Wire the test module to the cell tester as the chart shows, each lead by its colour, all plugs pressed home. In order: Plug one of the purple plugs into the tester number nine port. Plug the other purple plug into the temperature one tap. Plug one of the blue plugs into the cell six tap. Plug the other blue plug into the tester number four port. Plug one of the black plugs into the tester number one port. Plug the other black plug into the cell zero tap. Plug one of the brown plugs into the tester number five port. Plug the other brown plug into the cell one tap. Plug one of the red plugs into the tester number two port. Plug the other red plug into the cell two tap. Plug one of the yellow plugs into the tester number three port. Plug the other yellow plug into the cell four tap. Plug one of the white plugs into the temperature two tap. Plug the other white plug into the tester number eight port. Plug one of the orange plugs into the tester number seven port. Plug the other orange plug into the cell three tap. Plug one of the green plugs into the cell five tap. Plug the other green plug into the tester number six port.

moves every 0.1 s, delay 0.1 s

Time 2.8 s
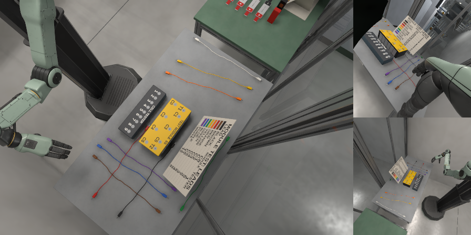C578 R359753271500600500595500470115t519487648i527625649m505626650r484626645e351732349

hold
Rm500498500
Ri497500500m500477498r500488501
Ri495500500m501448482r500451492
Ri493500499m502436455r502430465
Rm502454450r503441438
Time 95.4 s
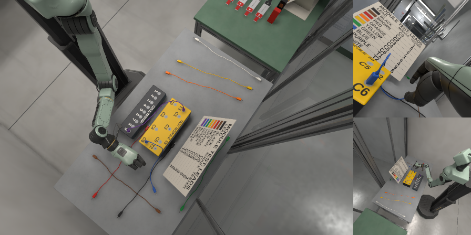C578 R454791252536586465573451453016t519531649i521581650m508553589r487549579e403789361

R508507481488489508500
R509507481488489509500
R508508481488490509500
R508508481488490508500
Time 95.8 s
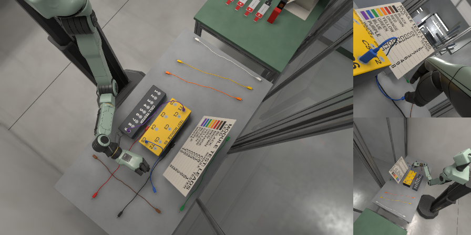C578 R458794243532583454586454477016t519531649i521581650m508553589r487549579e404786353

R508508481488489508500
R508508482488489509500
R508509482488489509500
R508509482488489509500
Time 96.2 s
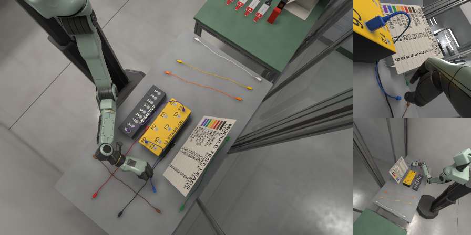C578 R462798233530577443594466503016t519531649i521581650m508553589r487549579e406781342

R508509482488490509500
R507510482488490508500
R507512482488489508500
R506513483488489509500
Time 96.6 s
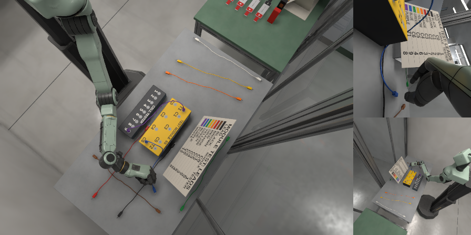C578 R465802225530570435595478521016t519531649i521581650m508553589r487549579e408777336

R506514485489490508500
R505515487491492507500
R504516491495496504500
R502515495
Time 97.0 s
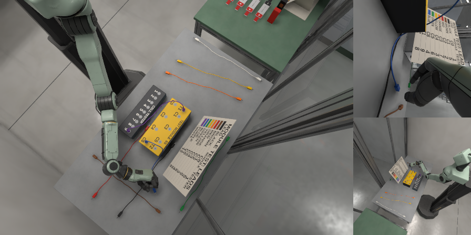C578 R468808218533562429592495538016t519531649i521581650m508553589r487549579e410771329

R500509499
hold
hold
hold
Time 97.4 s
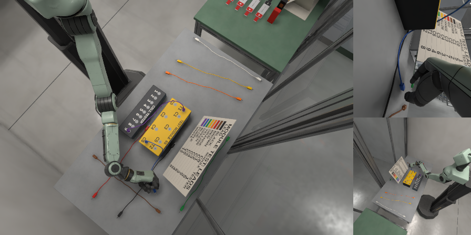C578 R468812216533561428592496539016t519531649i521581650m508553589r487549579e410770327

hold
R501507499
R502514499501500500500
R502516500
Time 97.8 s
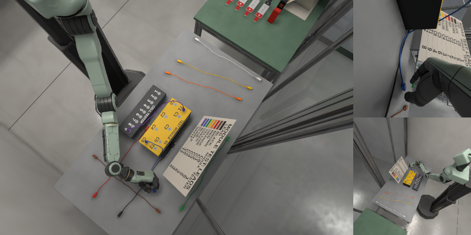C578 R469815216533562428592496539016t519531649i521581650m508553589r487549579e410770327

R500513500
R500507501
R500502501
hold
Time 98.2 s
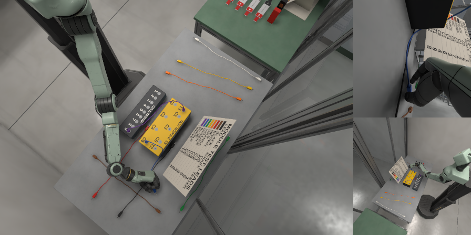C578 R469819216533562429592496539016t519531649i521581650m508553589r487549579e410769326

hold
Rt501504500i500498500
Rt501507500i500494500
hold
Rt501506500i500494500
Rt501506500i500494500
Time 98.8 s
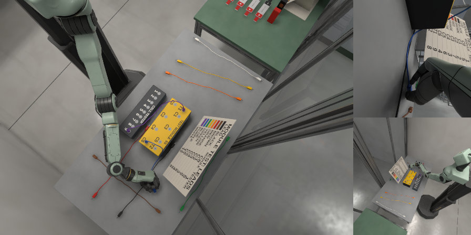C578 R469819216533562429592496539009t518536649i521576650m508552589r487549579e410769326

Rt501506500i501494500
Rt501506500i501493500
Rt501502499i501497499
Rt502514495i503485494m500500498r500500499
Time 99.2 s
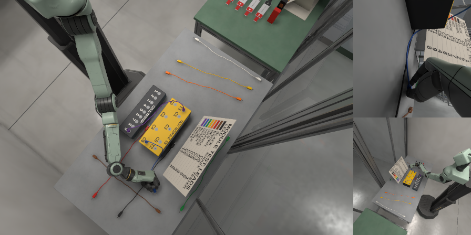C578 R469819216533562429592496539002t519541649i521572651m507552589r487549579e410769326

Rt504527489i505472488m501500496r500500496
Rt505536483i507464482
Rt505535484m500500496r500500496
Rt505534485m500500496r500500497
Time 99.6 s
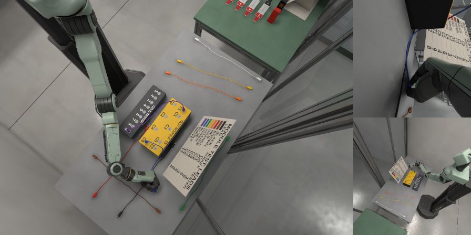C578 R469819216533562429592495539000t519544648i522570650m508553586r487549576e410769326

Rm500500496r500500497
Rm500500496r500501497
R500499500
R500491500501500500500t507534485m500500496r500501497
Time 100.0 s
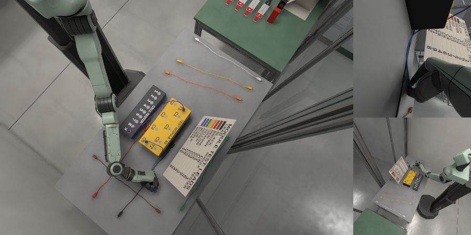C578 R469819216533562429592496539000t517544648i521570650m508553580r487549572e410769326

R499480502502500498500t507528489i506471487r500501497
R497468510504499494500t506521492i504478491m500500497r500501497
R496461519507498491500t505517494i503481493m500501497r500501497
R495457524509497488500t505521492i504478491r500501498
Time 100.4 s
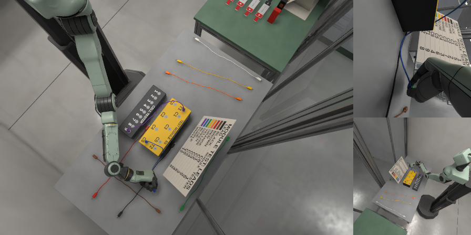C578 R468811219536563431592490539000t518544648i521570650m508553577r487551569e409770328

R495456528511497486500t505524490i505474489
R494457530512497486500t505528489i505471487
R494458531512496487500t506531487i506468485
R494458531512496487500t507534485i507465483m500500501r500500501
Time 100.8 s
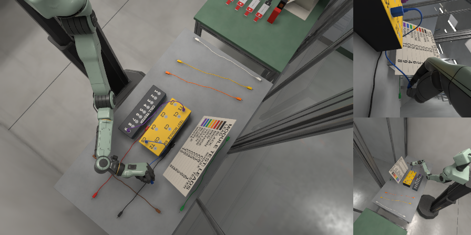C578 R466792231550565443586468539000t518543648i522570650m508554575r487552567e405775333

R494459531512496487500
R495459531512495487500
R495459531513495487500
R494459532513495488500
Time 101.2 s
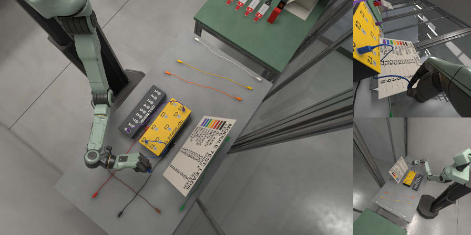C578 R464773246565563458576446535000t518543648i522569650m508554576r487552567e402777337

R494458532513495488500
R495458531513495489500
R495459532513494489500
R495460532513494490500
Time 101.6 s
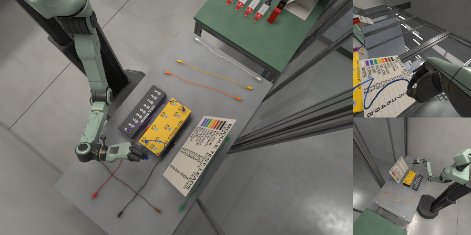C578 R462755261577558474564428527000t517543648i522569650m508554576r487552568e399779339

R495459531512494490500
R495459531512494491500t509535484i507466483
R495459532513494492500
R495459532513494492500
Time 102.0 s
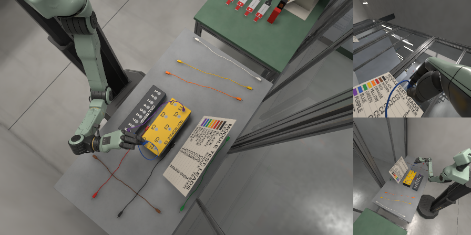C578 R460737275586550491551416517000t518543648i522569650m508554576r487552568e398780341

R495459532512494492500
R496459532512494493500
R496460532512494495500
R496462534511494496500
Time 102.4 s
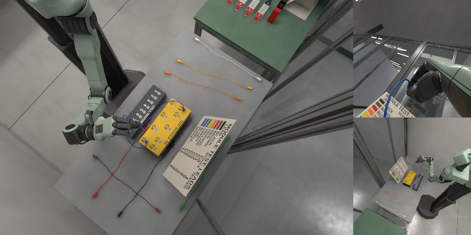C578 R458716292591541509541409503000t518543648i522569650m508554576r487552568e397781342

R497465538511494496500
R500473543511494496500
R503483547511494497500
R506500548511494499500
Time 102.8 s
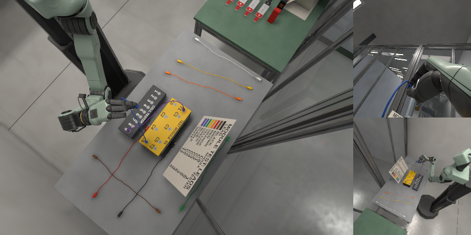C578 R457702311591535523538408491000t518543648i522569650m508554576r487552568e397783345

R509515547510494500500
R510527542510494501500
R511534536510495503500
R512539532509495504500
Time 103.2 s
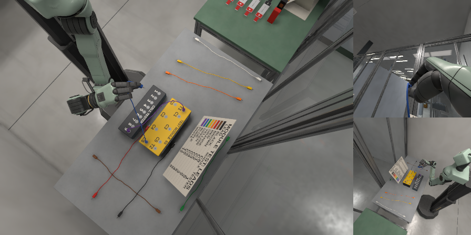C578 R460708329589532534539410481000t518543648i522569650m508554576r487552568e399789360

R512542530509496505500
R511543528509496507500
R510543527508497508500
R506542521508498509500
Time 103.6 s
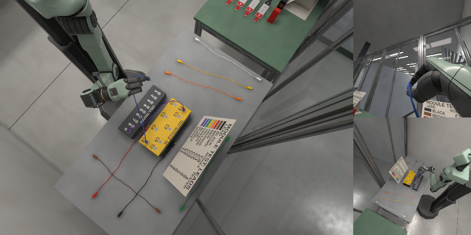C578 R465729345583533545549418469000t518543648i522569650m508554576r487552568e400795391

R501537511508499511500t506535484i507465482
R491516488508499512500
R483495467507500513500
R481501460506502514500
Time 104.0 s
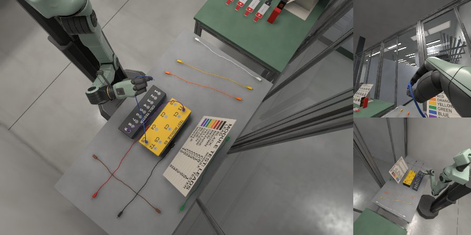C578 R465740348578538550560429462000t517544648i522569650m508554576r487552568e400795395

R483521464507503515500
R489535477507504516500
R495542489506505518500
R499544495505506518500
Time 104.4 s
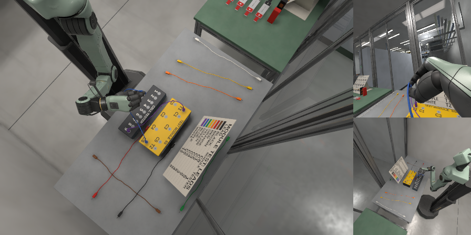C578 R457748332570549552572449452000t517544648i522569650m508554576r487552568e399794380

R501542498504507517500
R501539499503508517500
R501537501503508518500
R501536501502509517500
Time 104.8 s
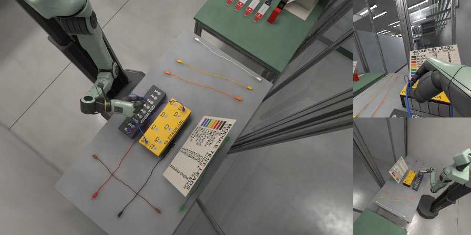C578 R457770331559564549576476440000t517544648i522569650m508554576r487552568e400795388

R501535501501510516500
R501534501501509515500
R501534500501508513500
R501528500500506509500
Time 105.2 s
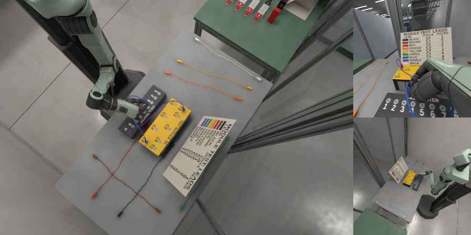C578 R457785331550575544572494431000t517544648i522569650m508554576r487552568e400795395

R500520501499503505500
R500511500
Rt507530488i506469486m500500499r500500499
Rt506523492i504476491m500501498r500501498
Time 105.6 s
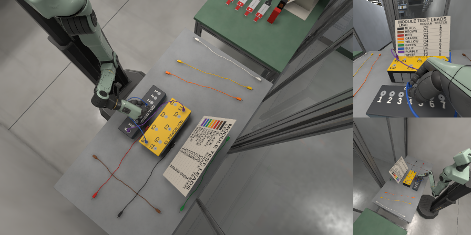C578 R457795331545579542568500427000t516544648i522569650m508554576r487552568e399794401

Rt505516495i503483494
Rr500501500
Rm500500501r500500501
hold
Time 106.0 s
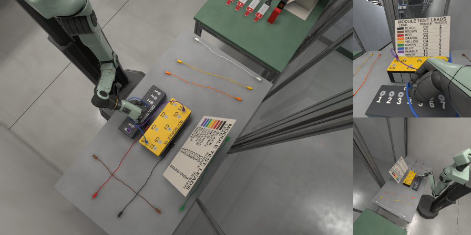C578 R457794331545579541568500427000t517543648i522569650m508555574r487553566e399794401

hold
hold
R499504501
R499508503
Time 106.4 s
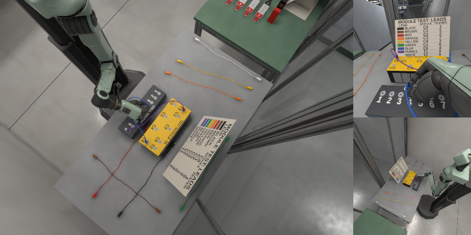C578 R457795331545579541568500427000t517542648i522569650m508555575r487552567e399794402

R499507502
R500505501
R500505500
R500505500
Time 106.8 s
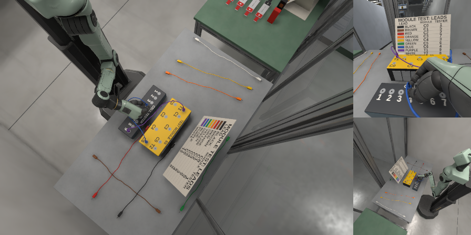C578 R457798332545579542568500427000t517542648i522569650m508555575r487552567e399794404

R501505499
R501504499
R500503499t505520493i503482493m500499501
Rt505523492i503478491
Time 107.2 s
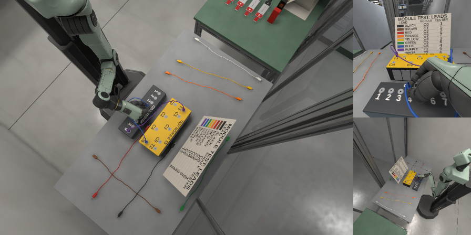C578 R457799331545579542568499427000t517542648i522569650m508555575r487552567e399794404

Rt505527490i504475489
Rt505530488i504472487
Rt506535485i506467484
R501505501500500501500t507537484i507466483
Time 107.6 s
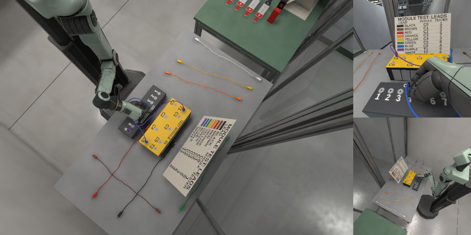C578 R457799331545579541568499427000t517543648i523568650m508554576r487552567e399794404

R501509501
R501508500
hold
hold
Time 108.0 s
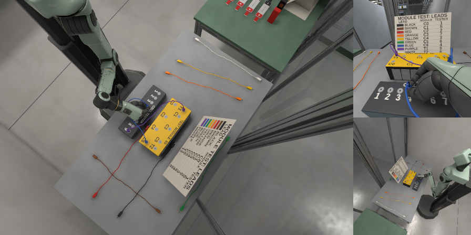C578 R457801331545579541568499427000t518543648i522569650m508554576r487552567e399794405

R501509501
R501512501
R501513501
R501512501
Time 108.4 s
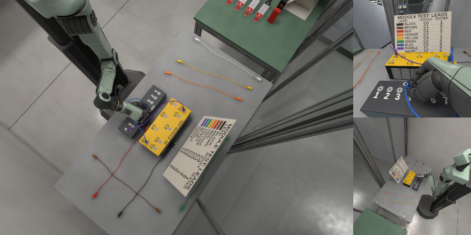C578 R457802331546579541568499427000t519543648i522569650m508554576r487552567e399794405

hold
R502511502
hold
hold
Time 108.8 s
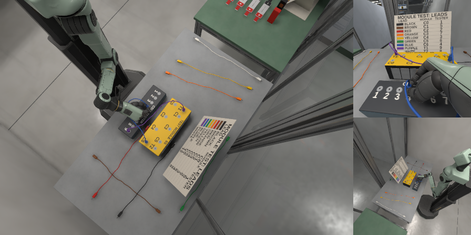C578 R457802331546579541568499427000t520543649i522569650m508554576r487552567e399794405

R501507502
R501503501
R500500500
R500498500
R500498500
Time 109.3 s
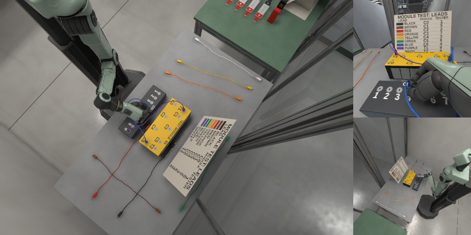C578 R457802331545579542568500427000t519543649i522569650m508554576r487552567e399794405

Rt505533485i506468484
Rt506534485i507467484
Rt506536483i507465482
hold
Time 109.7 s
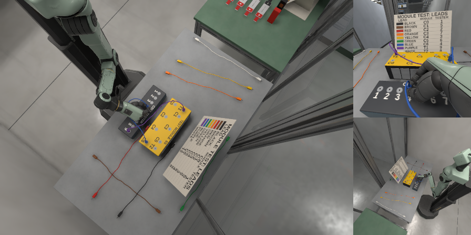C578 R457802331545579542568500427000t518543649i522569650m508554576r487552567e399794405

hold
R499501500t503519494i503482493
R499503500t500499500i500499500
Ri500501500
R500502499t500499500
R498496498
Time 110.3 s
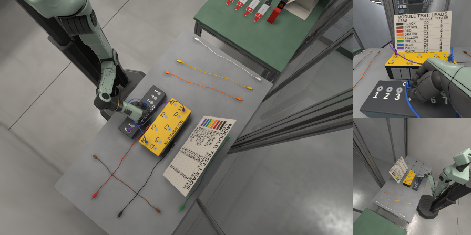C578 R457802331545579541568500427002t518541649i521571651m508554576r487552567e399794405

R495489496t500499500i500500499
R493484494t500496499i499504499m500500501r500500501
R492482494500500500500t501492499i499508499m500501504r500498505
R494484494t501494500i499507500m500500506r500496508
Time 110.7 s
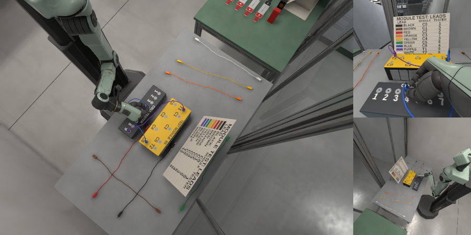C578 R455798329545579541568500426004t518540649i521572650m508554576r487552567e400794402

R496489496t501497500i500503500m500499509r500497508
R498495498r500499506
Rt500501500m499501504r500500505
Rm499500503
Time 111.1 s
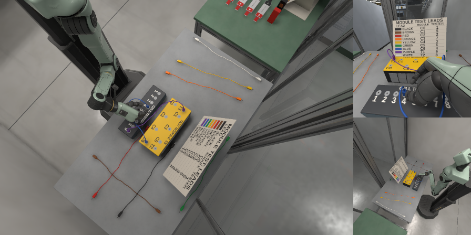C578 R453793327545579541568500426012t519534648i521578650m508553586r487549577e400795397

hold
R500498500t500497500i499502500
R499491499499501499500m500500502
R496482495498501498500
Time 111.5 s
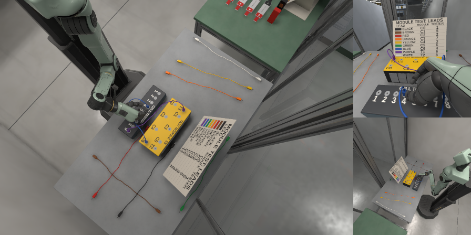C578 R453793327545579541568500426013t519534648i521579650m508553588r487549579e400795397

R491475486494503497500
R486471475491505496500
R482473466490506497500
R481478460489506499500
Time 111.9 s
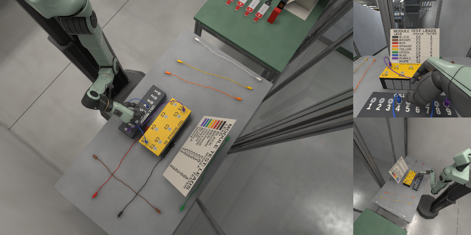C578 R448781319551581530563488423016t519531648i520580650m508553589r487549579e400795387

R483484457488506501500
R484488455488506503500
R485492453488506506500
R486495452488506508500
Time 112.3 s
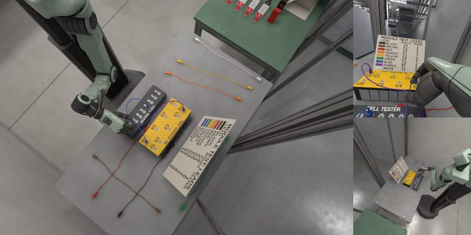C578 R441774298551585510556476421016t519531648i520581650m508553590r487549579e398793374

R488498452488506509500
R490500452487505510500
R491502452487504512500
R492504451488504514500
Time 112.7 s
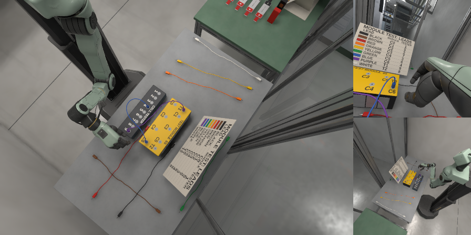C578 R436773278541591493554470422016t519531648i520581650m508553590r487549579e398791365

R493506451488504515500
R494508451488503515500
R495510452488502515500
R495512453489502516500
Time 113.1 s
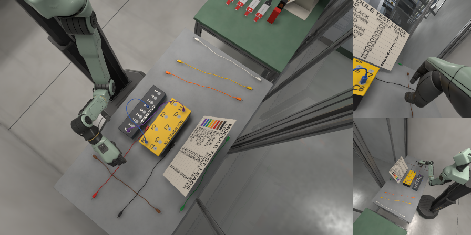C578 R431776255520595476558468425016t519531648i520581650m508553590r487549579e400787354

R496513454489501517500
R497514454489501517500
R498517453489500517500
R498519453490500517500
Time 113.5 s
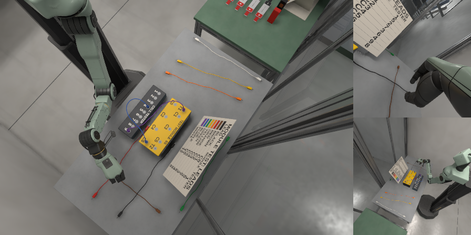C578 R428781234497592461564472428016t519531648i520581650m508553590r487549579e403783346

R498520454490500517500
R499521454491499517500
R499523455491498517500
R500525456492498517500
